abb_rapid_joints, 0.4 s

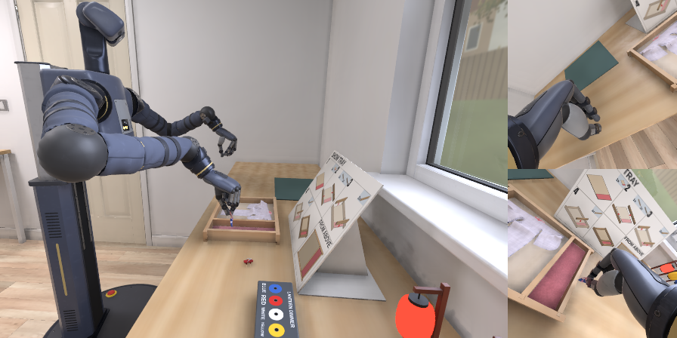R joints 55 66 -76 130 27 -75 81, 467 -259 101, 5 -2 -100, 98 -18 5, 0, tips 15 44 123, 17 52 125, 7 45 63, -10 43 56, -22 42 51. L joints 34 57 -30 122 51 -79 32, 502 262 176, 0 0 -100, -97 22 0, 4, tips 9 -15 124, 18 -28 115, 5 -40 120, -13 -47 121, -28 -49 109. Torso joints 672. Base. Camera 418 -974 408, 16 96 -24, 99 -16 2
T_ROB_R: MoveAbsJ [54.6,66.1,-76.4,129.9,27.3,-75.4,80.6], vmax, fine, tool0;
T_ROB_R: g_MoveTo 0.0;
T_ROB_R: Set_thumb [15.3,43.6,123.2];
T_ROB_R: Set_index [16.7,51.6,124.5];
T_ROB_R: Set_middle [6.7,44.9,63.0];
T_ROB_R: Set_ring [-10.4,43.1,55.7];
T_ROB_R: Set_little [-21.8,42.0,51.0];
T_ROB_L: MoveAbsJ [33.7,57.5,-29.7,122.4,51.2,-79.2,31.6], vmax, fine, tool0;
T_ROB_L: g_MoveTo 4.3;
T_ROB_L: Set_thumb [9.1,-14.7,123.8];
T_ROB_L: Set_index [18.5,-28.4,114.9];
T_ROB_L: Set_middle [4.7,-39.7,119.9];
T_ROB_L: Set_ring [-12.7,-46.9,121.4];
T_ROB_L: Set_little [-27.6,-49.0,109.5];
Set_torso [671.8];
Set_base [0.0,0.0,0.0];

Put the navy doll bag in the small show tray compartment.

T_ROB_R: MoveAbsJ [54.2,63.4,-76.7,131.6,26.2,-77.3,80.4], vmax, fine, tool0;
T_ROB_R: Set_thumb [16.1,49.8,121.0];
T_ROB_R: Set_index [17.4,45.6,122.2];
T_ROB_R: Set_middle [6.6,44.0,63.4];
T_ROB_R: Set_ring [-10.6,42.8,55.7];
T_ROB_R: Set_little [-21.1,41.1,51.6];
T_ROB_L: g_MoveTo 4.7;
T_ROB_L: Set_thumb [9.3,-13.8,124.5];
T_ROB_L: Set_index [18.4,-28.1,115.2];
T_ROB_L: Set_middle [4.6,-39.5,119.7];
T_ROB_L: Set_ring [-12.6,-47.3,121.1];
T_ROB_L: Set_little [-28.0,-49.8,109.4];
